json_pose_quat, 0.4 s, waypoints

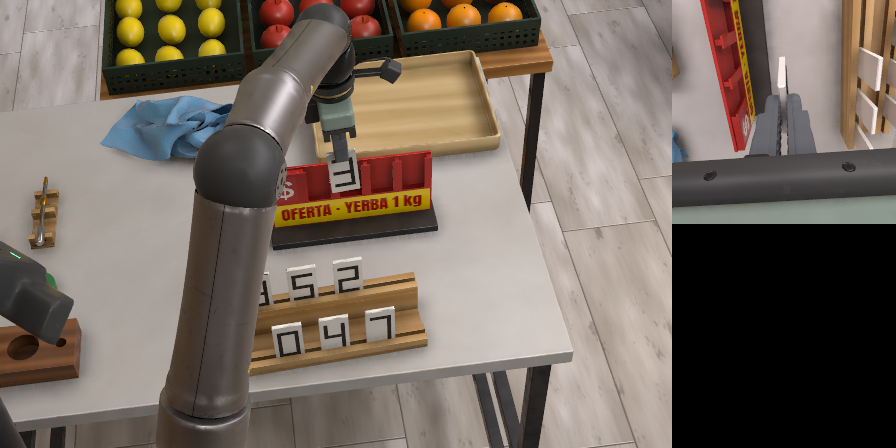R 538 -243 242, 0 -5 -100, -100 0 0, 5. Camera -630 -139 1356, 68 -5 -74, -13 -99 -6
{"arm": {"position": [0.538, -0.243, 0.242], "rotation": [0.019, 0.706, -0.707, 0.020], "gripper": 0.005}}

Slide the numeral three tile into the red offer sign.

{"arm": {"position": [0.609, -0.207, 0.247], "rotation": [0.030, 0.700, -0.713, 0.031], "gripper": 0.000}}
